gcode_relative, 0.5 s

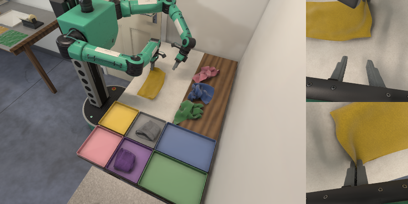R 428 141 39, 0 -20 -98, 1 -98 20, 2. L 609 156 108, -28 -28 -92, 3 95 -30, 42. Base. Camera 894 -853 1013, -26 56 -79, 91 42 0

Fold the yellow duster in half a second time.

T1 G91 G1 X0.1 Y0.7 Z3.7 A-2.1 B0.1 C0.5 S1.7
T2 G91 G1 X0.4 Y0.9 Z-0.1
